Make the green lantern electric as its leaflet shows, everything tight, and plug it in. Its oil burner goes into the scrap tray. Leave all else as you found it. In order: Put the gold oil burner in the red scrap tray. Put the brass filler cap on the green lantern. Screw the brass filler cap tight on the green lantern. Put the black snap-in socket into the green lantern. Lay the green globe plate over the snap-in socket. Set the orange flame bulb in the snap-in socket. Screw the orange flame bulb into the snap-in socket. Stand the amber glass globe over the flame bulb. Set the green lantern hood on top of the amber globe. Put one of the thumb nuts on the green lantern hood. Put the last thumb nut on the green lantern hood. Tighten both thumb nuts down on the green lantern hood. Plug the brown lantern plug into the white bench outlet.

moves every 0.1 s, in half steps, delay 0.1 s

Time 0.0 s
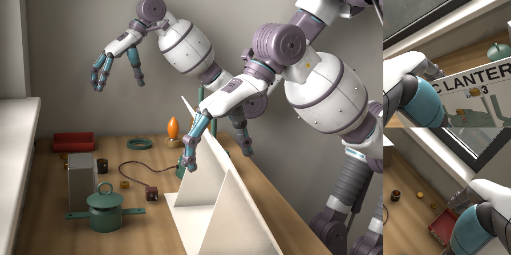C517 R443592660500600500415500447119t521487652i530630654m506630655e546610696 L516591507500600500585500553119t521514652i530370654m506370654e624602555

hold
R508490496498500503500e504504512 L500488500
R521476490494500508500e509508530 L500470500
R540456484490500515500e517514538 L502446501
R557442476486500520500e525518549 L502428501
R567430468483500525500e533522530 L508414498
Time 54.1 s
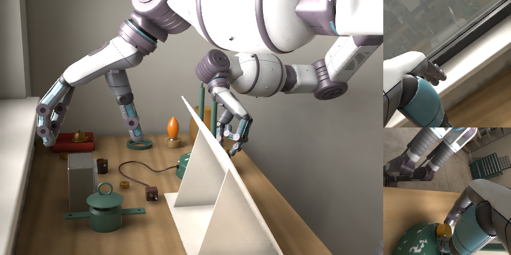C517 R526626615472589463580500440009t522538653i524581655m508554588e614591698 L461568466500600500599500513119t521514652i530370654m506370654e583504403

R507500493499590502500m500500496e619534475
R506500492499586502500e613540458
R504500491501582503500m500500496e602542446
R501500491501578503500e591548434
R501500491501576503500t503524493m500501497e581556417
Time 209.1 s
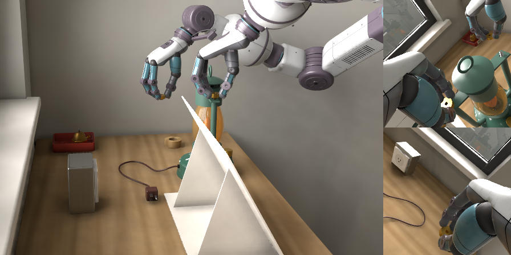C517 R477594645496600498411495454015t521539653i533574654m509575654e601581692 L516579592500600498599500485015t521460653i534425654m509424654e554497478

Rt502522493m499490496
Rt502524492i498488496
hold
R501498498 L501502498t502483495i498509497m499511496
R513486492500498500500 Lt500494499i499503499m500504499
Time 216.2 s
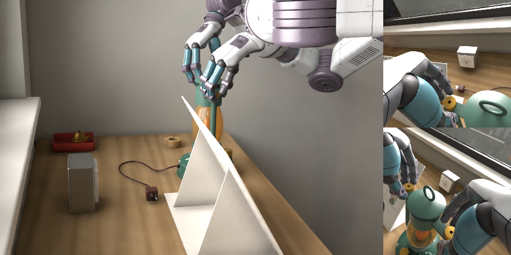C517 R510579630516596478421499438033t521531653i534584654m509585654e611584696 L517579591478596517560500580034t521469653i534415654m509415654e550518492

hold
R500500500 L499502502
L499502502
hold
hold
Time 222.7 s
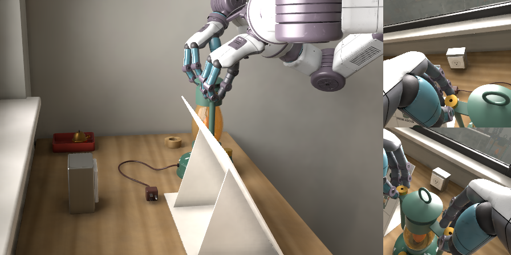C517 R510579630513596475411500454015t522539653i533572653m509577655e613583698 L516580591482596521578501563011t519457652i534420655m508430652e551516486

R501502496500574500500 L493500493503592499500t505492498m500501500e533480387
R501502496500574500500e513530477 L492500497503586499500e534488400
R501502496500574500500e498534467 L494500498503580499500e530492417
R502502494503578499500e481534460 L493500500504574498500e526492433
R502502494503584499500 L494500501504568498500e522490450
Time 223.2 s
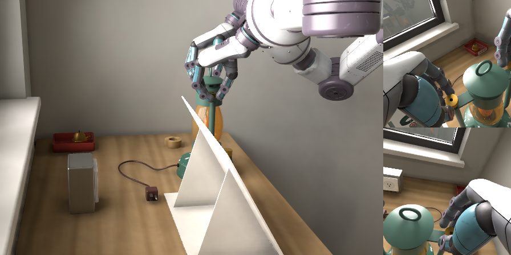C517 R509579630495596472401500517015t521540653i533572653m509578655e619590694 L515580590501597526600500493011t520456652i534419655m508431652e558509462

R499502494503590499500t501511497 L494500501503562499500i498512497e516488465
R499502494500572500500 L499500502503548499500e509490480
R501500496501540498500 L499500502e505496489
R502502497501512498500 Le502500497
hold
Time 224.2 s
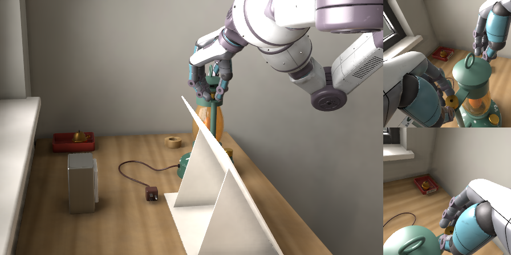C517 R508579630482596479423500564016t521540652i533572653m509581655e610596683 L514580590512596524590500456012t520458652i534420655m508432652e561506455

R504500505498414499500t500499500i500502500 L507500505500440500500t500501500i500499500m500498500e485518529
R504498505497414501500t500499500m500501500 L507500507500432500500i500499500m500498500e480512544
R499498504497420501500t500496500i500504500m500503500 L505500506500426500500t501503500i500497499m500496500e474510562
R498500503497424501500t500493500i500508501m500506499 L504502505499420502500t503507500i500494499m500490501e470512579
R498500503496426499500i501509501m500504499e495474521 L504502508497414501500t503510501m500485502e467514598
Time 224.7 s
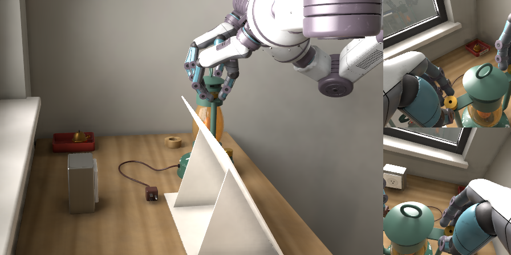C517 R510579630501597474400500499022t521537653i533575653m509584656e619588696 L515580590498596528600500510019t518462652i534417655m508428652e558510462

R498498506496426499500t500495500i501507501m500501499e482478512 L506500509497410501500t504510501i500498500m501489501e466518614
R498498506497426501500t500498501m500498500 L507500512497404501500t502505501i500501500m501495501e469526624
R498498503497432501500i500502501 L505500511497406501500t500500501e477532622
R497498501497456501500 L504500508497436501500t499498500
R498498499497480501500
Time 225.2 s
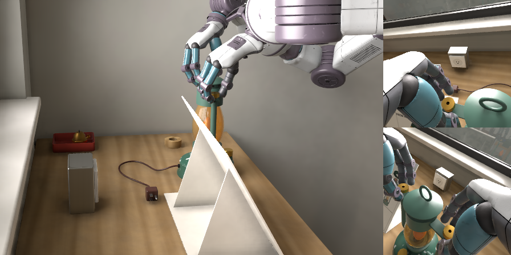C517 R510579631516596478419500442033t521531653i533585655m509585655e613581700 L516580592479596519564499576036t522471654i534414654m509415654e551516488

hold
L502498497
hold
hold
hold
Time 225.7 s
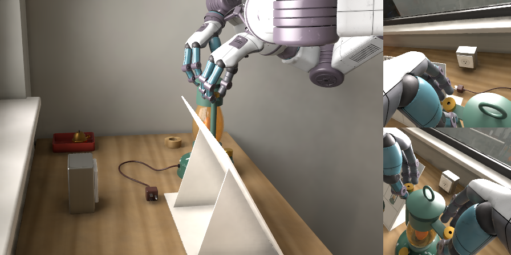C517 R510579631516596478421499438033t521531654i533585655m509585655e612580699 L516580592478596517560500580034t521469653i534415654m509415654e551518492

R498504503
hold
hold
hold
hold
Rt500503500i500497500m500498500 Lt500499500m500502500
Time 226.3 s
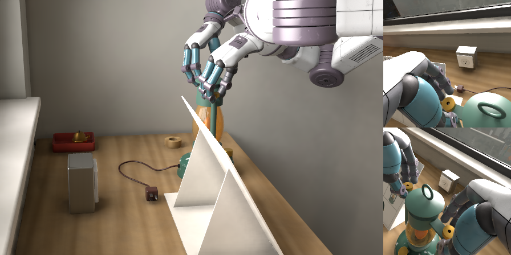C517 R510579631517596478421499438033t521531654i533585655m509585655e612580699 L516580592478596517560500580034t521469653i534415654m509415654e551518492

Rt500506500i500494500m500494500 Lt500495500i500504500m500505500
Rt500506500i500494500m500491500 Lt500492500i500508500m500508500
Rt500506500i500494500m500494500 Lt500490500i499510500m500505500
Rt500505500i500494500m500500499 Lt500500501i499504500m500505500
Rt500501500i500499500m500497499 Lt500502500i500504500m500505500
Rt501505498i500498499m500494498 Lt500496499i500501500m500501500
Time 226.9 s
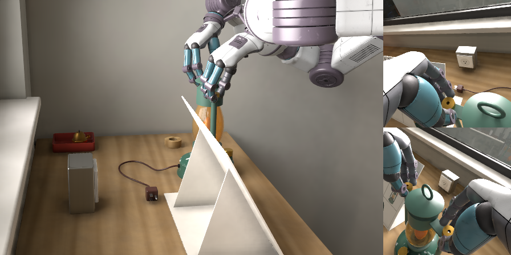C517 R510579631517596478421499438019t521538654i533576655m509580655e612580699 L516580592478596517560500580021t521464654i534423655m509423655e550518492

Rt501509497i500497498m500492498 Lt501489497i500503499m500502498
Lt501485496i499505498m499504497
Rt500506499i500499500m500494498
R500500500501506498500t500507498m500493498 L498500499500506500500i499506498
R501500498501530498500i499498500 L496500495500538500500
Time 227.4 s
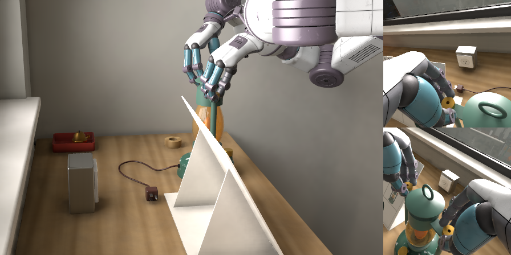C517 R510579631516596478421499438017t521539653i534574654m509579655e612580699 L516580592478596517561500580018t521462653i534423654m509425653e550518493

R503498499500556500500t501508498 L494498491500574500500m500504499e513466410
R504498498500570500500m499493497 L492498490500592500500i499507498e523462385
R502498497500572500500t501510497i500498499e532526493 L492498490500594500500e530474385
R502500497502572501500t501511497i500497499m499491497e518528484 L490498493503590499500e533484394
R501500496502574501500t501512497m500491497e506532477 L491500496503584499500e533490406
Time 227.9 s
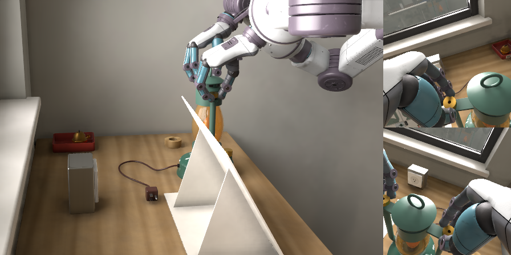C517 R510579631505596472401500484017t521539653i533573654m509579655e619584700 L515580591493597525596500527016t522461653i534423654m508428652e554511473

R499500497502578501500e490530469 L491498499504578501500i498509498m501499501e529490425
R499500497500580500500t502512497 L490498500504572501500e524490444
R499500497501586498500 L490500500503564499500m500501500e518488459
R498500496501586498500 L493500500503556499500e512488475
R498500496503558499500 L494500498503534499500i498511497
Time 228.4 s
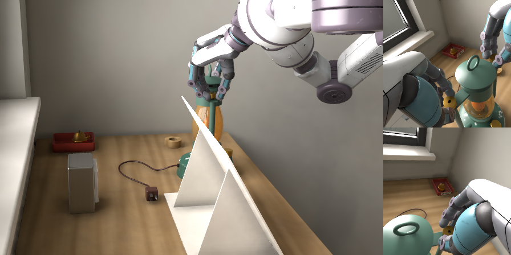C517 R509579631485596475415500552017t521539653i533572654m510580656e616592691 L514580591509597525594500465014t521460653i534422655m508430652e560507457

R499502497503524499500 L497500498503514499500
hold
hold
hold
Rt500506498m500495498 Lt501495499i499505498
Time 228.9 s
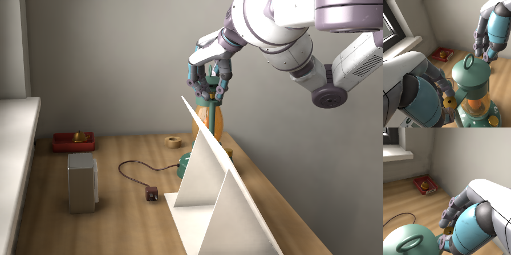C517 R509579630481596479425499566016t522539653i533571653m509579656e611594685 L514580591512596524589500455014t521460653i534422655m508431652e561506455

R498500499499496497500t499500500m500501500 L500500500500498500500t501500500i500499500
R499500502499464497500t500499500i500501500 L503502499500478500500t500501500m500499500
R499500502500430500500m500501500 L506500499501456498500
R502500504499414502500t500499500i500502500m500501500 L510500500500440500500t500501500i500499500m500498500e488514525
R502498504497416501500t499499500i500502500m500502500 L513500502500434500500t500501500m500498500e481508543
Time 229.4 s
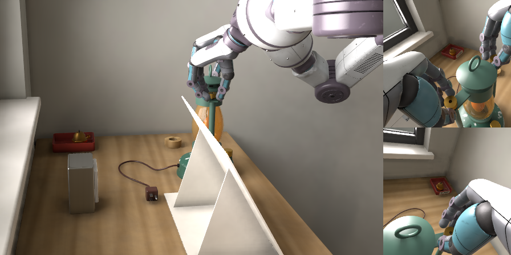C517 R509580630489596476408500540018t522538653i533572653m509580656e614592691 L514580590507596527596500474017t521462653i535420656m508430652e561508456

R501498503497420501500t499495500i500506500m500505500 L512500503497428501500t500505500i499496500m500494501e476506561
R499500502497424501500t500493500i500510501m500505500e510470528 L511502502498422499500t500507500i499494499m500488501e472510577
R499498502497426501500t500495500i500509501m500503499e496474519 L509500504497416501500m501487502e466512596
R499500502497428501500i500506501 L512504508497410501500i500498499m501492501e466520610
R497498501497426501500 L511502512497404501500i500501500m501497501e468528626
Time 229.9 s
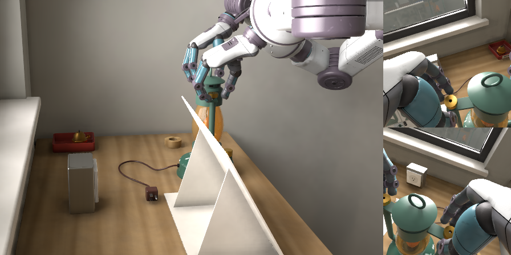C517 R510580630508596475404501473033t521531653i533583654m509586655e619583701 L516580591490596527592499539034t521468653i534413655m509416654e555511470

R499498502497430501500m500499500 L508500513496408499500i500502500e476532624
R499500502496454499500 L504502508496438499500e488524586
hold
hold
hold
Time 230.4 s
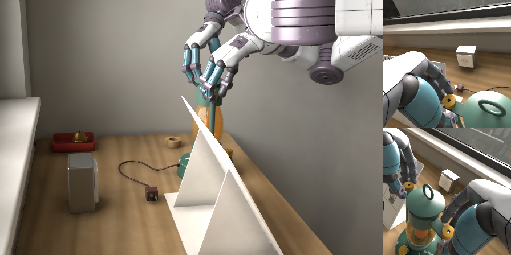C517 R510579631517596478421500438033t521531653i533584655m509585655e612578701 L516580592478596517560500580034t521469653i534415655m509415654e551517492

hold
hold
hold
hold
L500498500
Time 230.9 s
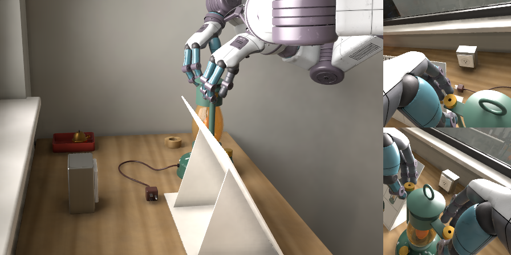C517 R510579631517596478421500439033t521531653i533584655m509585655e612578701 L517580592478596517560500580034t521469653i534415655m509415654e550517492

hold
hold
hold
Rt500503500i501498500m500498500 Li500502500m500501500
Rt500506500i501495500m500494500 Lt501496500i500506500m500505500
Rt500509500i500492500m500491500 Lt501492500i500509500m500508500
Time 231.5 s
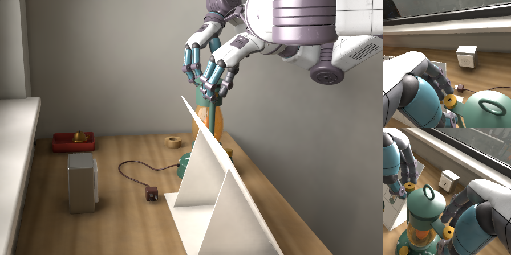C517 R510579631517596478421500439032t521532653i533584655m509584655e612578701 L517580592478596517560500580034t521469653i534415655m509415654e550517493

Rt500505500i500495500m500494500 Lt501490500i500500499m500510500
Rt500505500i500494500m500500499 L500500500t500492500i499499499m500505500
Rt500503499i500499500m499497499 Lt500498500m500504500
Rt501508498i499498499m499494498 Lt500501500i500501500m500501500
Rt501512496i499497498m499491497 Lt500498499i500504500m500502499
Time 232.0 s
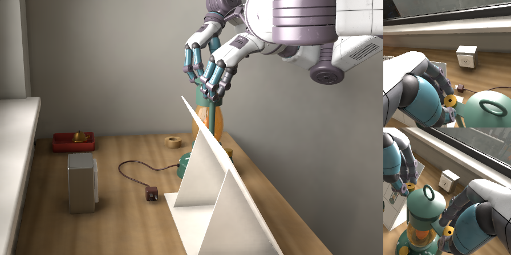C517 R510579631517596478421500439019t521538654i534575655m509580655e612578701 L517580592478596517560500580019t522459653i534417654m509425654e550517492

R500500500500504500500i499496498 L500500500500506500500
R500500500500528500500t500512497i500496499m500491497 L498500496500538500500t500496499i499504499m500502499
R501500498500556500500t500512497 L495500494500574500500e513468410
R503500495502570501500i500498500e539520503 L492500490500592500500i500504499e523464385
R503500495502572501500e529524493 L492500490502594501500t501495499i500505499m500501500e530474385
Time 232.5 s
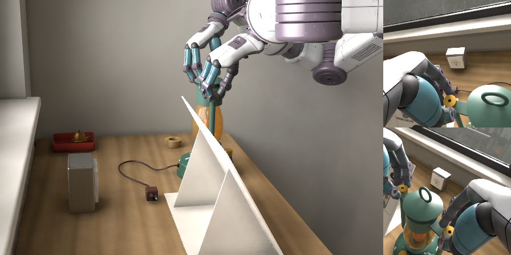C517 R510579631513596475411500454015t522539653i533572653m509579655e616579702 L516580592483596521578500562016t521459652i533418654m509427653e552514484

R501500496500572500500e517526485 L492500494503588499500t501494498m500501500e533484394
R499502497500574500500e503528478 L493500495503582499500t501492498i499506499m499502500e533490406
R499502497501576498500e487532469 L492500497503576499500t501491498m499502500e529492425
R501502496501580498500 L493500500503572499500t501491497i499508498e525492442
R501502496501586498500 L493502500504566498500e518490459
